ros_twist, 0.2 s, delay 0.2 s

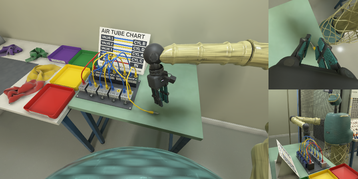R 493 -127 950, -32 -24 -92, -59 81 0, 25. Camera 128 0 1449, 65 1 -76, 2 -100 0

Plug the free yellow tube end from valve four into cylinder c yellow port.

twist: {linear: {x: -0.004, y: 0.019, z: -0.039}, angular: {x: -0.13, y: 0.09, z: 0.68}}
gripper: {position: 0.025}
